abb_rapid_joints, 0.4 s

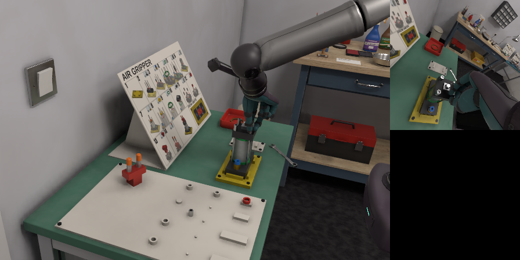R joints -4 21 11 97 -35 84 131, 472 -18 152, 2 0 -100, -26 -96 -1, 1, tips 15 38 124, 23 54 125, 5 54 125, -10 43 56, -22 42 51. Torso joints 633. Base. Camera 344 881 588, 27 -85 -46, -94 -33 6
MoveAbsJ [-3.7,20.7,10.9,96.9,-35.4,84.1,130.6], vmax, fine, tool0;
g_MoveTo 0.7;
Set_thumb [14.9,38.4,123.9];
Set_index [23.5,53.7,124.8];
Set_middle [5.4,54.4,124.6];
Set_ring [-10.4,42.9,56.1];
Set_little [-22.2,42.3,50.6];
Set_torso [633.2];
Set_base [0.0,0.0,0.0];

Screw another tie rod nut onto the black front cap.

MoveAbsJ [-4.1,28.2,6.2,85.9,-23.1,97.4,148.8], vmax, fine, tool0;
g_MoveTo 4.0;
Set_thumb [14.9,35.5,123.9];
Set_index [23.3,56.8,124.7];
Set_middle [5.4,57.1,124.8];
Set_ring [-10.6,43.0,56.0];
Set_little [-21.8,42.4,50.4];
